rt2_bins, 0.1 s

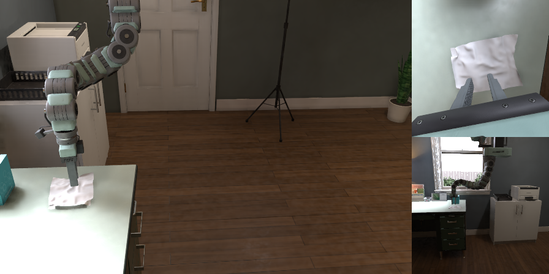R 596 -139 812, 4 1 -100, -97 -23 -4, 34. Base. Camera 1656 231 1565, -87 6 -49, 5 100 2

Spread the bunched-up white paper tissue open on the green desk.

0 120 122 123 128 130 125 83 128 128 128
